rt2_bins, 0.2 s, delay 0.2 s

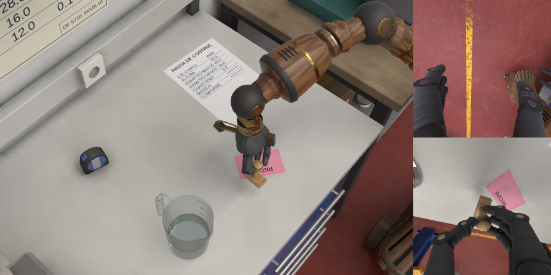R 570 -518 121, -2 17 -98, -94 -34 -4, 23, tips 0 -19 144, 23 12 144, 0 22 147, -23 15 146. L 508 688 204, 0 0 -100, 0 -100 0, 126, tips 0 76 145, 23 -74 147, 0 -74 147, -23 -74 147. Camera 1192 -163 1310, -42 -35 -84, -66 75 2

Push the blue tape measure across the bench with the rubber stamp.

0 130 120 136 132 120 120 240 128 128 128 128 128 128 128 128 128 128 128 128 128 128 128 128 128 128 0 128 128 128 128 128 128 128 128 128 128 128 128
